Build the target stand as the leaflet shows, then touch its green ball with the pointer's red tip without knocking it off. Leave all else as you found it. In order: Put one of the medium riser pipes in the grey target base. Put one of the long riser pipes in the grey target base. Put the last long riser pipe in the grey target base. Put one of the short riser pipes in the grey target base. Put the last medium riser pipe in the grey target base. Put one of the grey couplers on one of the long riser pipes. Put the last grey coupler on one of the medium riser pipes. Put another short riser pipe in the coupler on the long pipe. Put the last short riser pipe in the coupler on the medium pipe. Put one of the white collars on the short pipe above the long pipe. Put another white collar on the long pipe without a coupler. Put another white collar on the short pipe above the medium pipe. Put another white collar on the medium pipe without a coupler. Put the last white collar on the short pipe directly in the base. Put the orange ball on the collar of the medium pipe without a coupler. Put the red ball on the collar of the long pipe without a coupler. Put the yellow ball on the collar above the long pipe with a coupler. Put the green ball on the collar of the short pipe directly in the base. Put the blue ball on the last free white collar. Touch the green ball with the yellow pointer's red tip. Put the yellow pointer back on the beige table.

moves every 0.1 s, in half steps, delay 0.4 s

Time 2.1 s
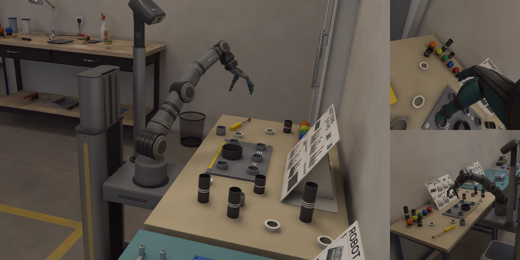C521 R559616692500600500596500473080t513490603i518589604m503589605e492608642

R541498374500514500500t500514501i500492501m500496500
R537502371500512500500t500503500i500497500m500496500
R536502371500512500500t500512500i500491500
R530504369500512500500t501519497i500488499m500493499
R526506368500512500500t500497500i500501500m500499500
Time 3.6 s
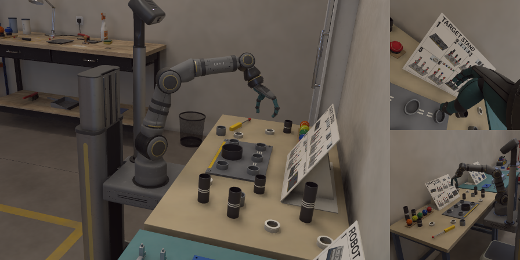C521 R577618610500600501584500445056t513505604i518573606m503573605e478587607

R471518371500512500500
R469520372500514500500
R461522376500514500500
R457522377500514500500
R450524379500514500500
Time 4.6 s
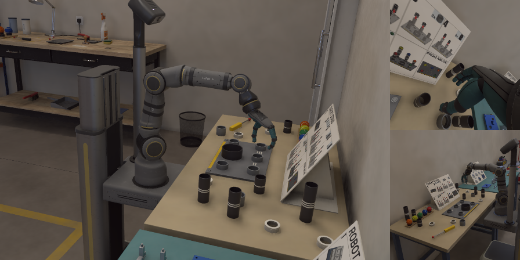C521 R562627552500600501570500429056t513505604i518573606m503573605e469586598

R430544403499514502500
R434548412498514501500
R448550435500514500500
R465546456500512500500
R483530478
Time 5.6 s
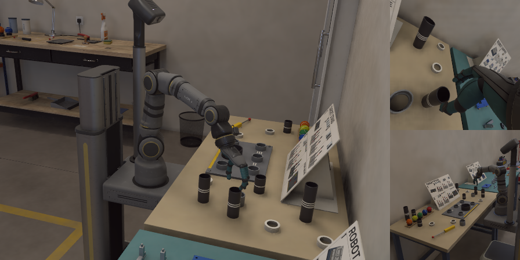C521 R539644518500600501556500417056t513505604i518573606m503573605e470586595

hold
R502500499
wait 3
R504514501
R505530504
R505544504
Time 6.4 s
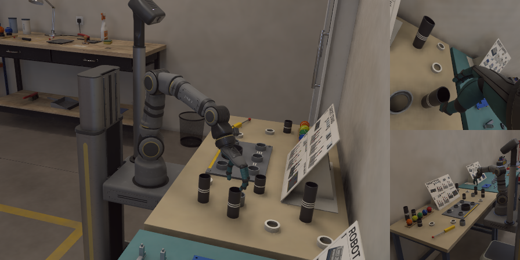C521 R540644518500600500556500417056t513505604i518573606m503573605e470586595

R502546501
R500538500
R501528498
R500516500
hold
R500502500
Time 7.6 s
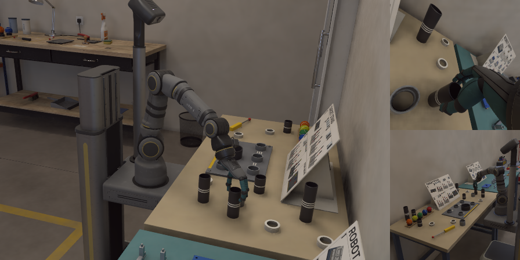C521 R540654519500600500556500417056t513505604i518573606m503573605e474586596

Rt500510500i500488500
R502496501t500503499i500499499m500499499
R502478501t501511498i500498499m500499498
R502454501t501517496i499495498m500497498
R501424502500496500500i499493499
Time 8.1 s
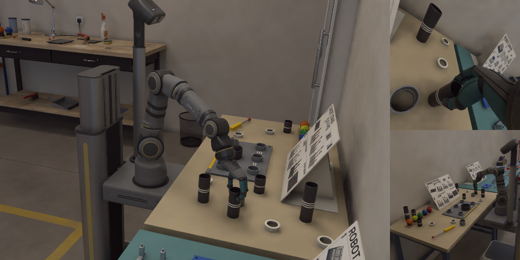C521 R540655519500600500556500417034t513514605i518561606m503561606e474586596

R504404509500494500500t500513498i500491499m500492499
R508390523500490500500t500510498i500492499m500493499
R514388537500486500500t500511498
R523396557500482500500t501514497i500492498
R528410575500478500500t501516497i500491498m501493498
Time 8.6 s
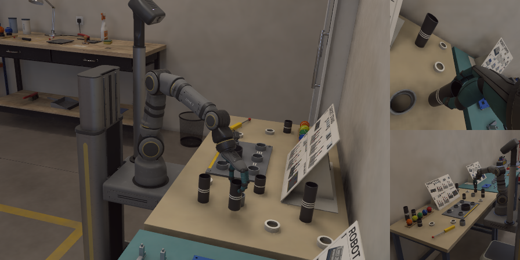C521 R541645519500600500557500418033t513517604i517563605m503563605e471586596

R535432594502476501500t501517496
R539452603502474501500i499491498
R543476610502472501500
R544492615500472500500
R544508615500474500500
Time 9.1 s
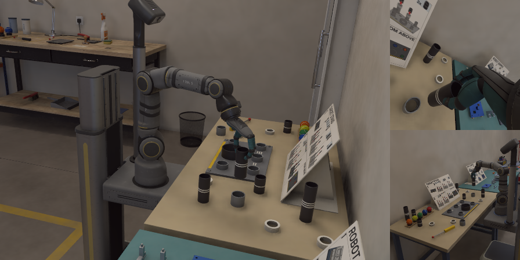C521 R546621533501600500569500427033t513516604i518561605m503562606e462586595

R544520615500474500500
R542530612502474501500
R540538612502472501500
R540544607502474501500
R540550605502474501500
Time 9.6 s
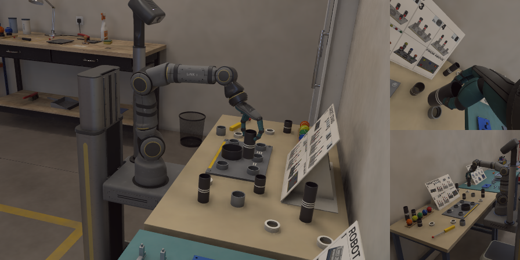C521 R555619559500600500582500443033t513516604i518562605m504562606e459586596

R537556596502474501500
R532560584500474500500t500514497i500493499
R523558559501478498500t501516497i500492499
R513552533501484498500i500491498
R505534512
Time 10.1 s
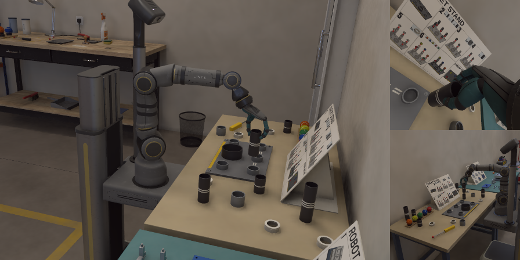C521 R564629584500600500592500462033t513516604i518562605m504562606e461586597

hold
Rt501514497i499493499
Rt500512498i499495499m500494498
hold
hold
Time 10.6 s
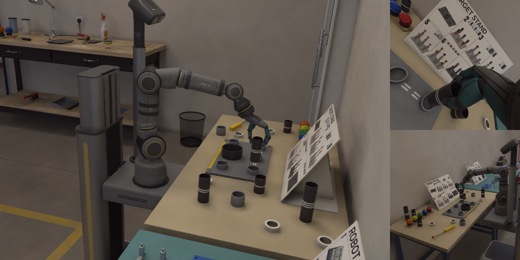C521 R567639592500600500596500472033t513516604i518561605m504562606e463586598

Rm500495499
hold
R501500496
hold
hold
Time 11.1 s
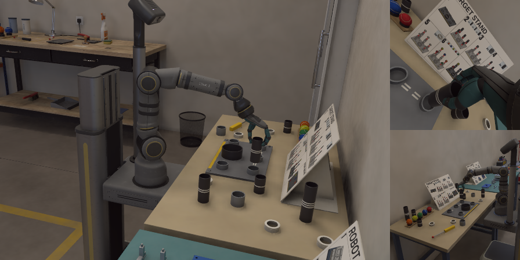C521 R567639592501600500596500472033t513516605i518562605m503562605e463586598

hold
R496512501498500501500
R493526502494500500500
R495534503494500500500
R498532499
R501528498
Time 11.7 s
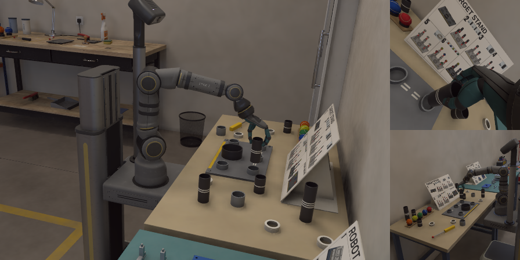C521 R567639592501600500596500472034t513516605i518562605m503562606e463586598

R501526498
R500526500
R500528500
R500528500
R501524498
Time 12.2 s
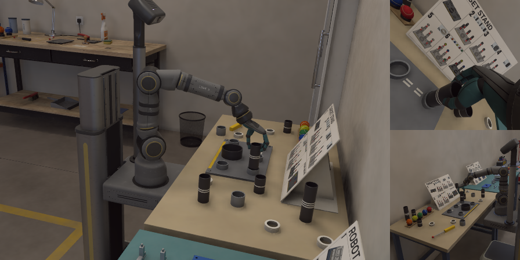C521 R566646592500600497596499472034t513516605i518562605m503562606e463586598

hold
hold
R501502498i500494499m501494498
Rt501514497i500492499m501493498
Rt501516497
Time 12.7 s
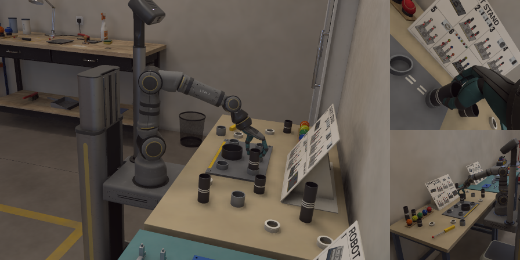C521 R566652592500600497596499472034t513516605i518562605m503562606e464586599

Rt501513498i500493499m500494499
R501500498t500504500i500498500m500498500
Rt500499500i500501500m500501500
Rt500499500i500502500m500502500
R501500498t500498500i500503500m500502500
Rt500498500i500503500m500503500
Rt500494500i500506500m500506500
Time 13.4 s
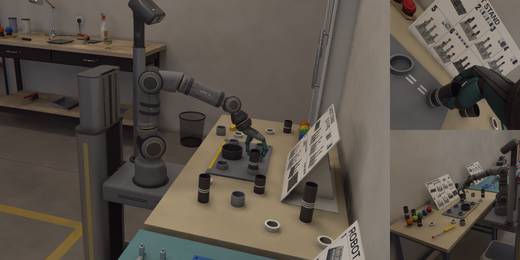C521 R566652592500600497596499472037t513514605i518563605m504564606e464586599

Rt500491500i499509500m500509500
R501496498t500493500
R501478498
R501456496i500502500
R506430485499502498500
R513418468499506498500
R525418443497510495500
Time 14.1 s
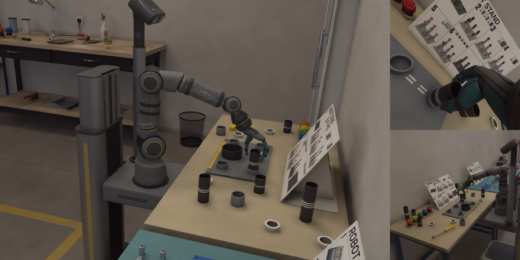C521 R566652592500600497596499472054t513506605i517573605m504572606e464586599

R534430418498514493500
R541448402498514493500
R545462394498514493500
R546474391498512493500
R548480387496512493500
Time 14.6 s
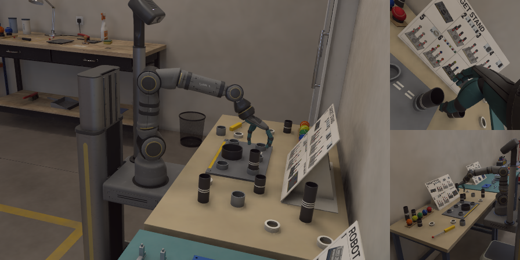C521 R569636586502600496595496468056t513505605i518574605m504573606e465586599

R548486387496512491500e578516504
R548492387496512491500e582524497
R549496389496512491500e585530487
R548502385496514493500
R549506387498514493500
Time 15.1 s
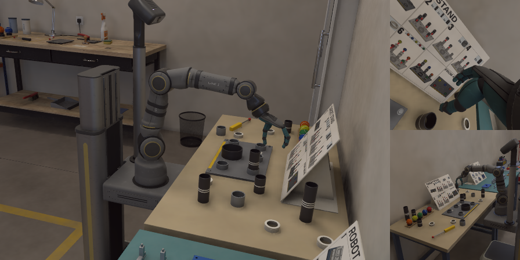C521 R578629564506600495591492460056t513505605i518574605m504573606e476587600

R547512389498514491500
R546516393496512491500
R541522402496512491500
R533526424496512491500
R524528447498512493500
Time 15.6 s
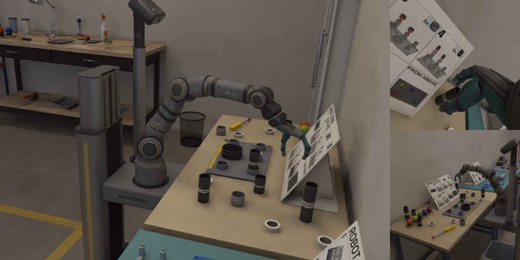C521 R591628536511599491585486450056t513505605i518574605m504573606e500597593

R512518472
hold
R501500498499500498500
hold
hold
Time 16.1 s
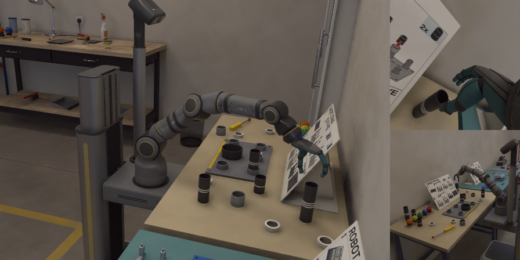C521 R599634518516598488580480443056t513505605i518574605m504573606e509607584

hold
hold
hold
hold
hold
hold
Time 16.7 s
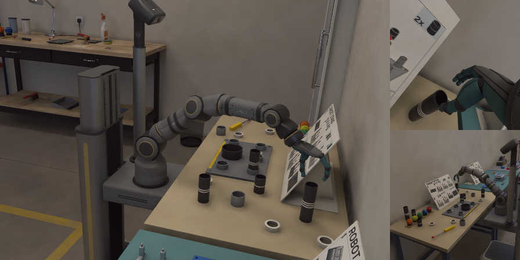C521 R599634517517598488579479443056t513505605i518574605m504573606e509606584

R499518504
R498534506
R498548506
R498548501
R498544499
R500532500
R500518500
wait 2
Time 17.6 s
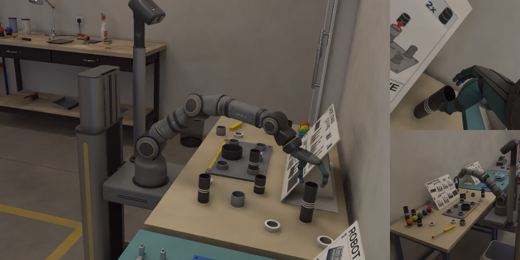C521 R599641518517598488579479443056t513505605i518574605m504573606e508605586

hold
R501502498t500502500i500498500m500497500
Rt500507500i500492500m500491500
Rt500511500i500489500m500488500
Rt500511500i500489500m500488500
Rt500510500i500488500m500488500
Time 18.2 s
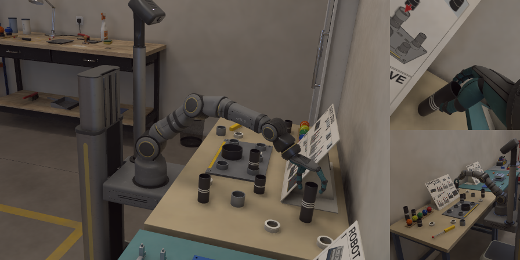C521 R599646518517598488579479443056t513505605i518574605m504573606e508605586

R500496500t500498500i500494500m500499500
R498478499t500505499i500497499m500498499
R498454501t501513497i500495498m500497498
R494420505500496500500t501517497i500495498
R488398511500492500500t501512498i500495499
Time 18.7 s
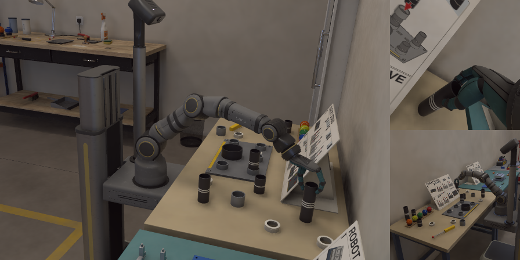C521 R599646518517598488579479443035t513513605i518561606m503561607e508605586

R478388525500490500500t500512498i499492499m500494498
R467388536500488500500
R455394554502486501500
R446404563502486501500t500514497i500491498
R439418574500484500500t500516497i500490498m501493499
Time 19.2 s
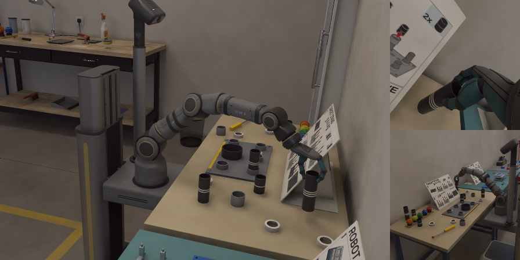C521 R598634519517598488580479444034t513515604i518562605m503561606e507604585

R435430581500484500500t501518496i500489497m501493498
R432442591500484500500
R431452594501484502500
R430462598501482502500t501517497i499490498
R431470601501482502500
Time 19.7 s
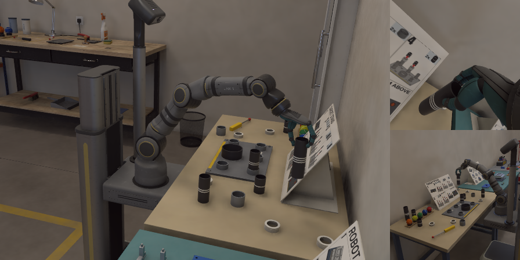C521 R588611531519598490586479453034t513514604i518561605m503561605e496595590

R432478605502482501500
R433484608502482501500
R437490609500482500500
R440494612499480502500
R444500613501480502500
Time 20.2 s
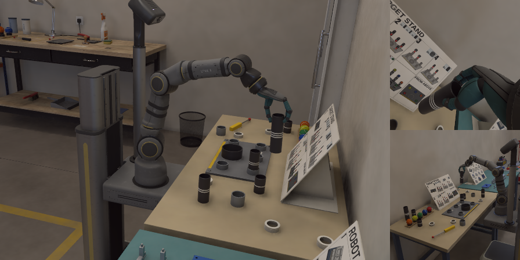C521 R572600552520598492591479465033t513514604i518560605m503560605e473586598

R448506614501480502500
R454510616502480501500e440516493
R457514619502480501500
R463520618501478502500
R468524618499478502500
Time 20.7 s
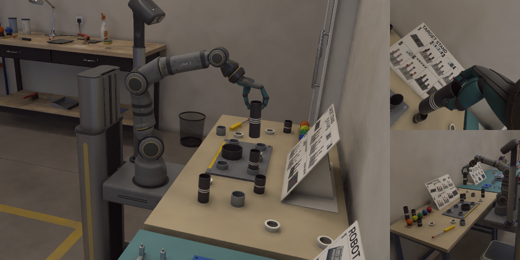C521 R556598580521598495596479480033t513514604i518560605m503560605e448588598

R475530620499478502500
R482532620502478501500
R491536618502476501500
R497540618502476501500
R506546616502474501500
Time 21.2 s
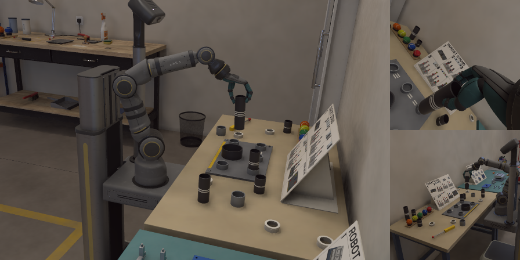C521 R547602608521598498598479496033t513514604i518560605m503560605e439591597

R515550615502474501500
R522554611502474501500
R529556606502474501500
R534560597502472501500
R537562586500472500500
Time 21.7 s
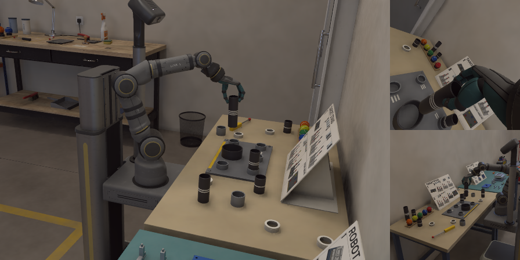C521 R545610633521598502597479512033t513514604i518560605m503560605e440590598

R529558558501476498500
R520550533502482499500
R509532511
hold
hold
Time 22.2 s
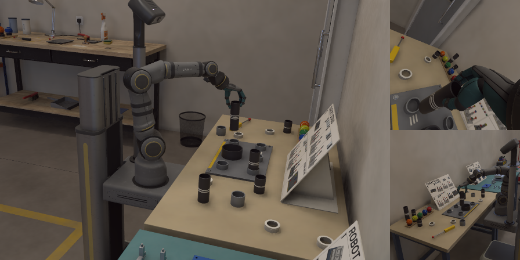C521 R552625658519598506592480534033t513514604i518560605m503560605e455586602

R501500496500500500500
hold
hold
hold
R503498497
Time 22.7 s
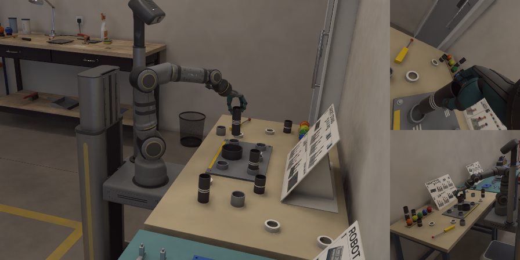C521 R553631661519598509590479539033t513514604i518560605m503560605e456586602

hold
R503498497
hold
hold
R501512498496500505500
R500526500493500508500
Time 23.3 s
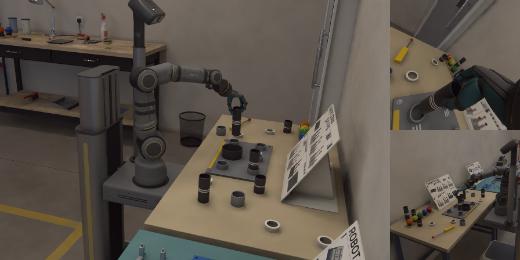C521 R554631661519598509590479539033t513514604i518560605m503560605e456586602

R500534500493500508500
R501532498
R499528498
R501524498
R501526498
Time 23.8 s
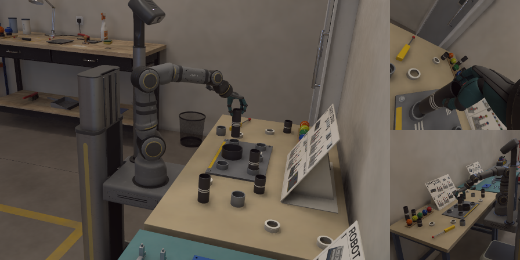C521 R554634661516599506590483540033t513514604i518560605m503560605e458586602

R501528498
R501528498
R501522498
R501512498
hold
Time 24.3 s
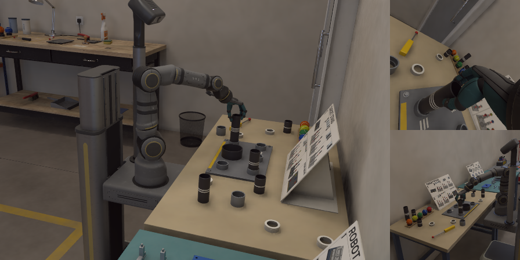C521 R553641661515599505590485540033t513514604i518560605m503560605e459586603

hold
Rt501509499i500495499m500497499
R501498498t500499500i500499500m500499500
Ri500501500m500501500
Rt500499500i500502500m500502500
Rt500499500i500503500m500503500
Rt500498500i500503500m500503500
Rt500493500i500509500m500509500
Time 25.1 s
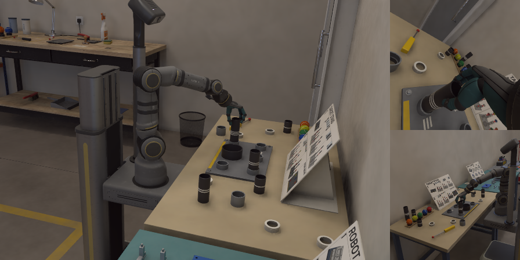C521 R553644661515599505590485540036t513512605i518561605m503561605e460586603

R502496499t500493500i500510500m500510500
R502478499t500495500
R503458497
R515434486504506499500
R531422472509512498500
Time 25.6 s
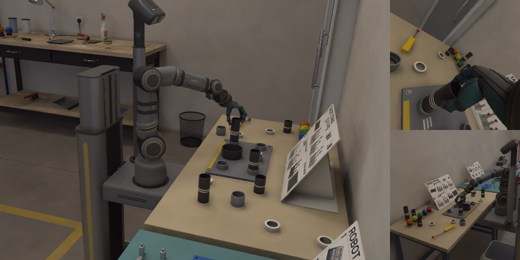C521 R553644661515599505590484540050t513507605i518569606m503569606e460586603

R554424451511518497500
R570438437513522498500
R582456426513522498500
R587472423515524498500
R587486423516524496500
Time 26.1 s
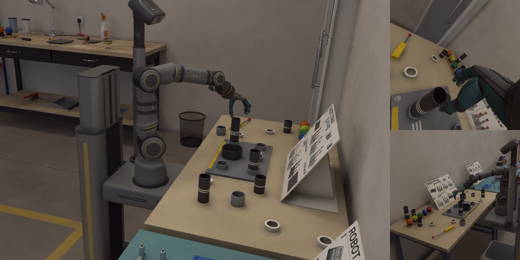C521 R558630657516598508592482534056t513505605i518573605m503573605e460586603

R581498428514524496500
R562512443512520495500
R541520460509516496500
R521518479
hold
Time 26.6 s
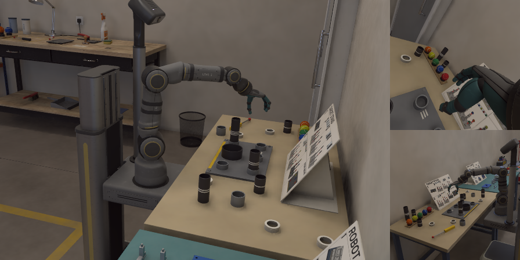C521 R577624641520597516597478514056t513505605i518573605m503573605e468586604

hold
hold
hold
hold
hold
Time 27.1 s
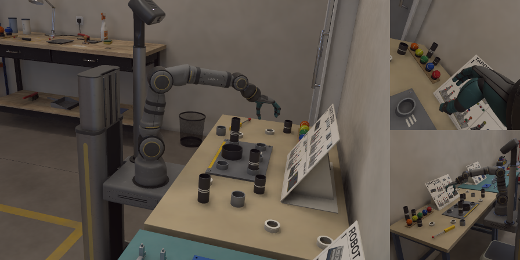C521 R583627636522596519597476506056t513505605i518573605m503573605e471586604

R500500500
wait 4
B500505500
B500513500
B500523500
B501532500
B501540500
B500548500
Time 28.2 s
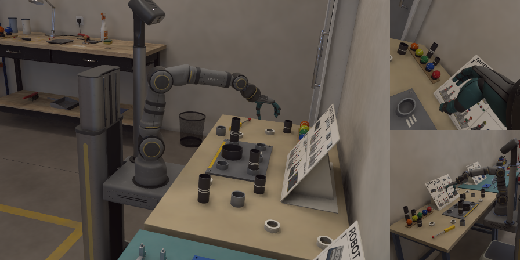C521 R583627636522596519597476506056t513505605i518573605m503573605e472586604

B500556500
B501562500
B501566499
B500569499
B500572500
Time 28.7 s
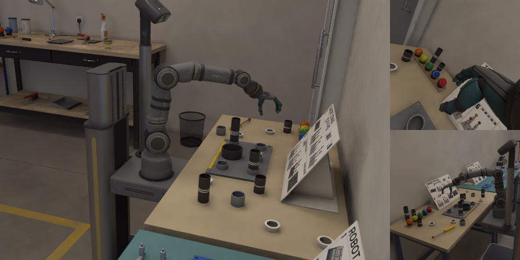C521 R589627656522596519597476506056t513505605i518573605m503573605e478586627

B501573500
B501573500
B500571500
B500568500
R499498498 B501564500
